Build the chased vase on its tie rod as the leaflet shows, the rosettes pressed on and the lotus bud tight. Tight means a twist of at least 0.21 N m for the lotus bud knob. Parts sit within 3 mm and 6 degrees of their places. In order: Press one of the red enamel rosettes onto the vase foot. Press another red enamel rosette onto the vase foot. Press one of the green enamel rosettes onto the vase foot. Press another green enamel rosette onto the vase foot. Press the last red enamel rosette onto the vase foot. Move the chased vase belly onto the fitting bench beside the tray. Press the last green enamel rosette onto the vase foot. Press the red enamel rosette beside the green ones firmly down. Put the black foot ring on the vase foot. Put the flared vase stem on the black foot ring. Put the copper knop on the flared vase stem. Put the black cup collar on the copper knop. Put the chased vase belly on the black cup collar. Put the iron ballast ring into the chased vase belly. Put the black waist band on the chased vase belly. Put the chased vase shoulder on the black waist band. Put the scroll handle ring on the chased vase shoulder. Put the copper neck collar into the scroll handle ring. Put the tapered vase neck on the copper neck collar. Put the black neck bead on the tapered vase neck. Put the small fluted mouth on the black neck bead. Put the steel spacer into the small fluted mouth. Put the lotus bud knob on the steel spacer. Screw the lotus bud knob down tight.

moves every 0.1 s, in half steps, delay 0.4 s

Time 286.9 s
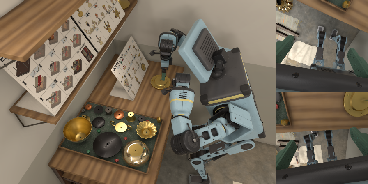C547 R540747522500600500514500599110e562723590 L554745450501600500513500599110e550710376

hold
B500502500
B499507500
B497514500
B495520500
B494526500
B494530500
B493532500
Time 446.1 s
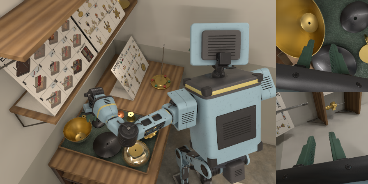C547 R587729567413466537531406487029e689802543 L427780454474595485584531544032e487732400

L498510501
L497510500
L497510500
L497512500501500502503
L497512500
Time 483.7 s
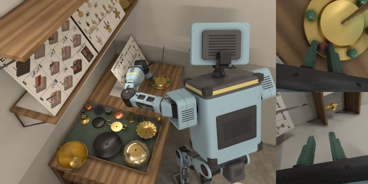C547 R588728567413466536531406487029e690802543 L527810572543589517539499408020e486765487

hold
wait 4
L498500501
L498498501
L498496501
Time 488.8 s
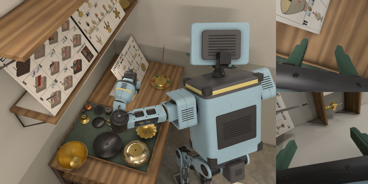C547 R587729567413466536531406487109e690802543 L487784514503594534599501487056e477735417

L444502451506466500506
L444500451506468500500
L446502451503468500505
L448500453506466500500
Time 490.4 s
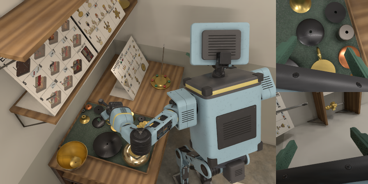C547 R587728567413466536531406487109e690801543 L444791470459583537568501573099e503723384

L489524509501494504500
L495512504
L498502501500500500500
L500500500
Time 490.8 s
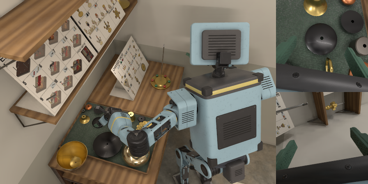C547 R587729567413466537531406487109e690801543 L436801469449579534555499583099e498730387

hold
hold
L498502501
L497506503
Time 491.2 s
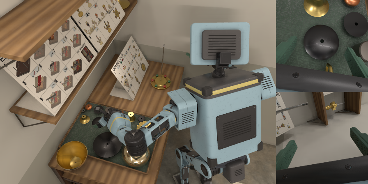C547 R587728567413466537531406487109e690801543 L435804470448578534554499584099e497731388

L495508504
L494508505
L493508504
L494510502
L495510504
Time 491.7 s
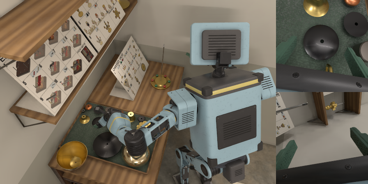C547 R587728567413466537531406487109e690801543 L435805470448578534554499584099e496731389

L495508504
L494508502
L494510502
L494510505e494510505
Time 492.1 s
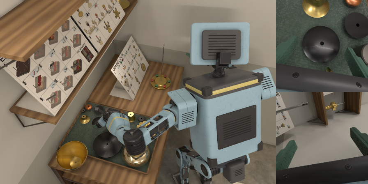C547 R587729567413466537531406487109e690801543 L433807471448578534554499584099e494732390

L494508505
L493508504
L493508504
L494510505
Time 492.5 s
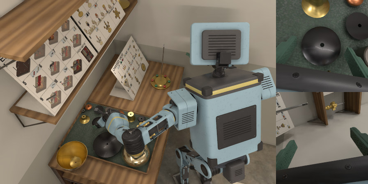C547 R587728567413466537531406487109e690802543 L432809472448578534554499584099e493733391

L495508504
L496506501
L496504501
L498504501
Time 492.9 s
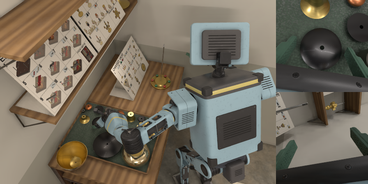C547 R587728567413466537531406487109e690802543 L431810473448578534554499584099e492734392

hold
L500502500499500498500
hold
hold
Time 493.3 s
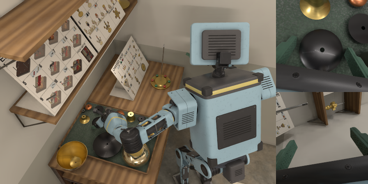C547 R587728567413466537531406487109e690801543 L430812474448578534554499584099e491735393

L500502500500500500460
L500502500500500500460
L500500500500500500460
L500500500500500500490
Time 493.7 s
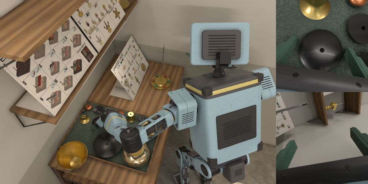C547 R587729567413466537531406487109e690802543 L430812474448579534554500584099e491735394

L500500500500500500490
L500500500500500500490
hold
hold
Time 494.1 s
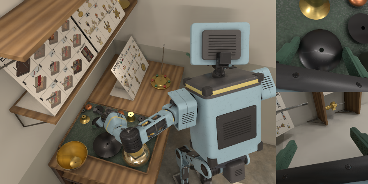C547 R587728567413466537531406487109e690802543 L430812474448579534554500584087e491735394

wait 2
L498494501
L498488501
L497480500
L497472500
L498464501
L500460503
L500460503e508498491
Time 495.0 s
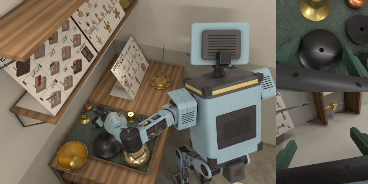C547 R587729567413466537531406487109e690802543 L429809474448579533554500584087e491734393

L500462503
L500466503
L500472503
L500478503
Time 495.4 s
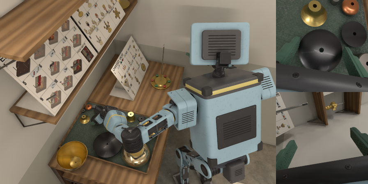C547 R587728567413466537531406487109e690801542 L429801474448579533554500584087e493732392

L501486502
L500492500
hold
hold
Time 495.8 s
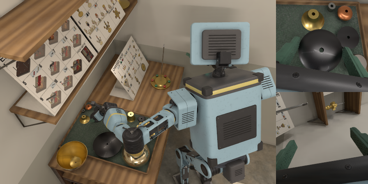C547 R587729567413466537531406487109e690801542 L429795475448579533554500584087e494731391

hold
L509492508500504500500
L519482515500508500500
L532470525500514500500
L542462532500518500500
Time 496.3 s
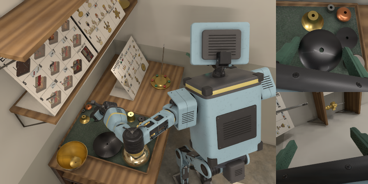C547 R587729567413466537531406487109e690801542 L429794475448579534554500584087e494731391

L551454543500522500500e503500497
L556448549500524500500
L561446551500526500500
L563446551500526500500
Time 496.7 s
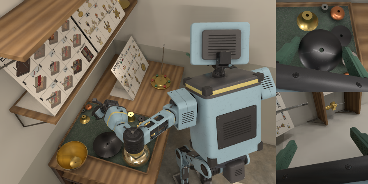C547 R587728567413466537531406487109e690801542 L434789479451579537560500580087e495729390

L562448552500524500500
L558448550500520500500e482510519
L559450549502520499500
L561450551502520499500
